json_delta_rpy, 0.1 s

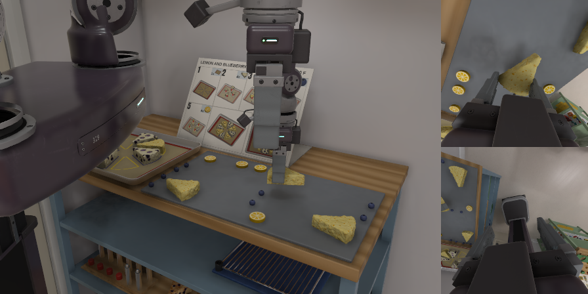R 349 -34 325, 0 0 -100, 0 -100 0, 94. L 387 361 72, -1 -1 -100, -2 -100 1, 66. Base. Camera 342 -503 480, -10 92 -37, 99 11 -1

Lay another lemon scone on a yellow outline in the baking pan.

{"right": {"position": {"x": 0.0, "y": 0.4, "z": 0.0}}, "left": {"position": {"x": -13.5, "y": 24.8, "z": 1.1}, "rotation": {"roll": 0.4, "pitch": -0.2, "yaw": 1.8}, "grip": 0.60}}
